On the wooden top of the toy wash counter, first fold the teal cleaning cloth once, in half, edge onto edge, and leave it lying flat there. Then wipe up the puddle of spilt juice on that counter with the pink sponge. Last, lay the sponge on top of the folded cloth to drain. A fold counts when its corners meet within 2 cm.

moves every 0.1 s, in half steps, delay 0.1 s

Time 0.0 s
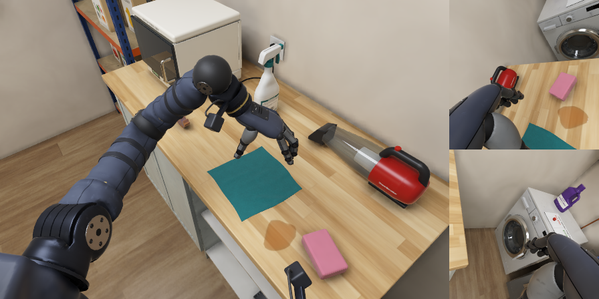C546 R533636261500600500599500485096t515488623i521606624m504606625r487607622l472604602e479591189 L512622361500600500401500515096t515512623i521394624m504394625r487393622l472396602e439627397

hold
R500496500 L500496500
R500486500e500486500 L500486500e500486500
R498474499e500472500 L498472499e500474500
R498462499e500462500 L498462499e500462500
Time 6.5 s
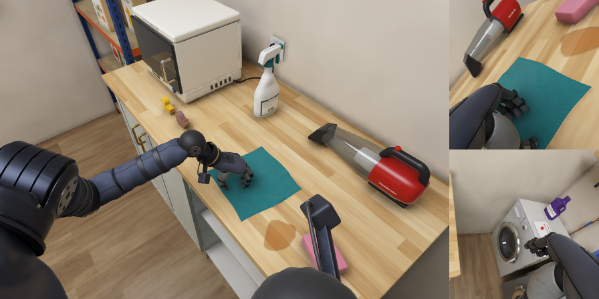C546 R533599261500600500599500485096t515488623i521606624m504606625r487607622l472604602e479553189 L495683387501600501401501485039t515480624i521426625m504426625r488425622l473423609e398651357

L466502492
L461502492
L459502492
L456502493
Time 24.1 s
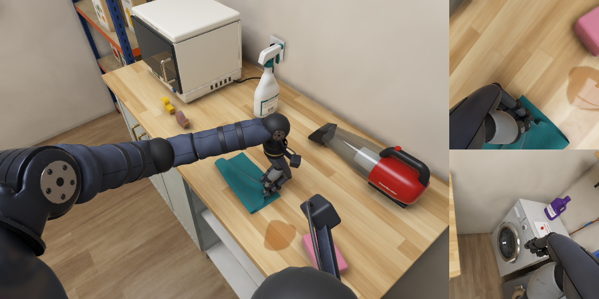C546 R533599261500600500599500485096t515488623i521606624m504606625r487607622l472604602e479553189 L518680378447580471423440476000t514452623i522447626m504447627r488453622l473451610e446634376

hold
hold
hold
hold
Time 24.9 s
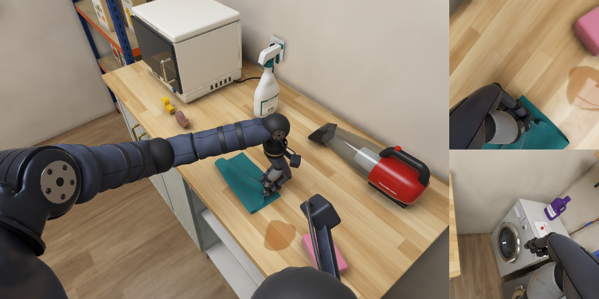C546 R533599261500600500599500485096t515488623i521606624m504606625r487607622l472604602e479553189 L518680378447580471423440476000t514452623i522447626m504447627r488453622l473451610e446634376

hold
hold
hold
hold
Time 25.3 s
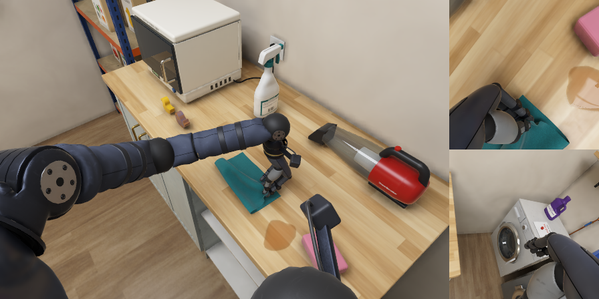C546 R533599261500600500599500485096t515488623i521606624m504606625r487607622l472604602e479553189 L518680378447580471423440476000t514452623i522447626m504447627r488453622l473451610e446634376

hold
hold
hold
hold
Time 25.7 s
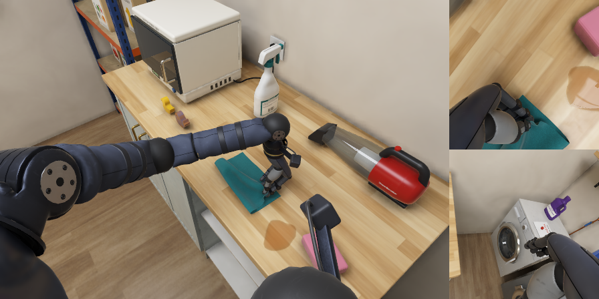C546 R533599261500600500599500485096t515488623i521606624m504606625r487607622l472604602e479553189 L518680378447580471423440476000t514452623i522447626m504447627r488453622l473451610e446634376

hold
hold
hold
hold
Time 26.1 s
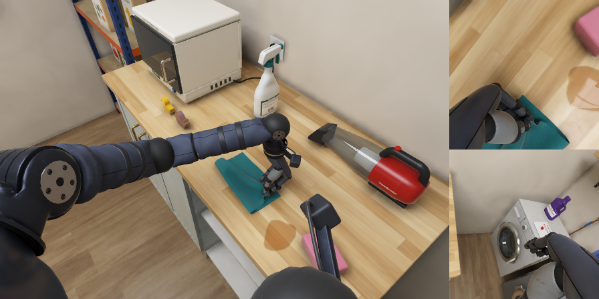C546 R533599261500600500599500485096t515488623i521606624m504606625r487607622l472604602e479553189 L518680378447580471423440476000t514452623i522447626m504447627r488453622l473451610e446634376

hold
hold
hold
hold
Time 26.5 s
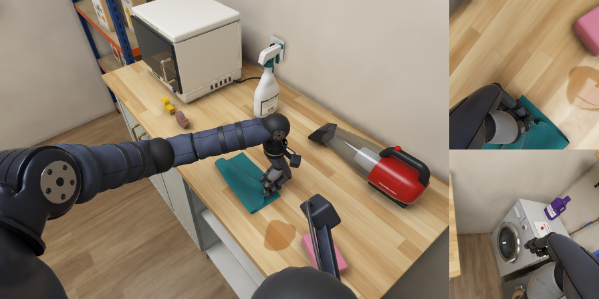C546 R533599261500600500599500485096t515488623i521606624m504606625r487607622l472604602e479553189 L518680378447580471423440476000t514452623i522447626m504447627r488453622l473451610e446634376

hold
hold
hold
hold
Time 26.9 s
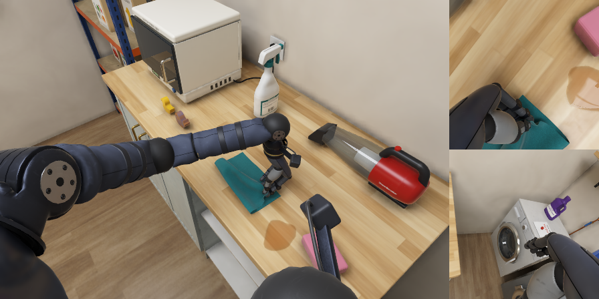C546 R533599261500600500599500485096t515488623i521606624m504606625r487607622l472604602e479553189 L518680378447580471423440476000t514452623i522447626m504447627r488453622l473451610e446634376

hold
hold
hold
hold
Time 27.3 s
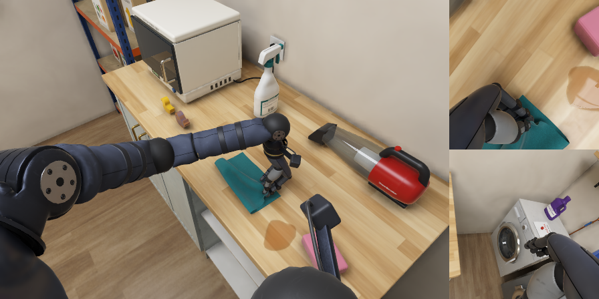C546 R533599261500600500599500485096t515488623i521606624m504606625r487607622l472604602e479553189 L518680378447580471423440476000t514452623i522447626m504447627r488453622l473451610e446634376

hold
hold
hold
hold
